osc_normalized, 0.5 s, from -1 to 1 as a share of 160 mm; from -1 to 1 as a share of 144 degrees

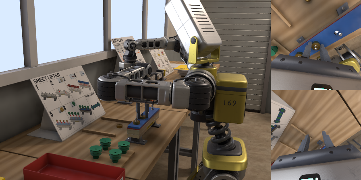R 431 -299 181, 0 -1 -100, -65 -76 1, 43. L 296 -41 100, 0 0 -100, -81 -59 0, 29. Base. Camera -4 1193 526, 25 -94 -24, -96 -27 2

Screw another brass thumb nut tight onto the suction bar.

[-0.004, 0.060, -0.041, 0.000, 0.000, 0.043, 0.05, 0.018, 0.027, 0.096, -0.001, 0.000, 0.002, 0.23, 0.000, 0.000, 0.000]
